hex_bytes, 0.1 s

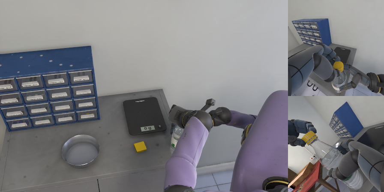R 160 872 726, -54 12 -83, -84 1 54, 51, tips 15 9 105, 26 76 107, 7 76 107. L 156 768 721, 32 82 48, 84 -1 -54, 20, tips 9 -23 104, 26 -58 107, 7 -58 107. Camera 997, 1 68 73, 100 -2 0

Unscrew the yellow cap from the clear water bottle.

8008008008008008008E58008008008008008008008008008037FB80083A7F97CFF2E800800800800800800800800800
